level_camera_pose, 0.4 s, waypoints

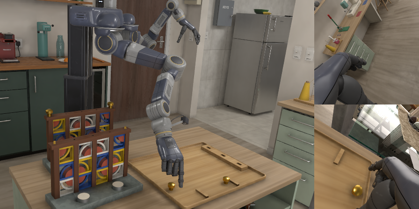R 93 545 975, 0 100 0, 45 0 -89, 72, tips 15 -13 123, 15 106 124, 6 43 75, -10 40 67, -21 38 63. L 200 160 1934, 0 100 0, -100 0 9, 96, tips 15 12 123, 21 -106 124, 4 -106 125, -13 -107 122, -28 -104 102. Base. Camera 604, 2 28 96, 100 -7 0
R523636494500600500545500411072t500500500i500500500m500500500r500500500l500500500 L550540734500600500400500509096t500500500i500500500m500500500r500500500l500500500 B500500500

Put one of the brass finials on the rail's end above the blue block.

R523636494500600500545500411047t500516502i500481502l500501497
